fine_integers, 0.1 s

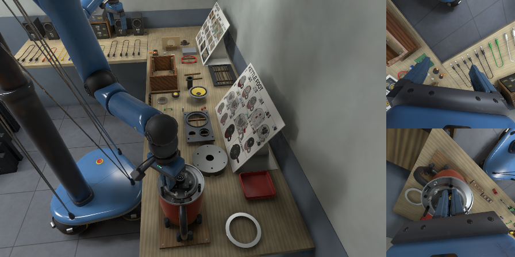R 66 -695 218, 0 0 -100, -21 98 0, 9. L 520 309 271, 0 0 -100, -16 99 0, 94. Base. Camera -157 -1033 841, 49 51 -70, 72 -69 0
6630,-69478,21834,-3257,31207,31,948,52014,30894,27077,2509,-31310,7,9400,0,0,0

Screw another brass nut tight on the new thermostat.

6679,-69449,21856,-1346,31349,28,19,52027,30878,27073,2508,-31307,8,9400,4,-15,-2
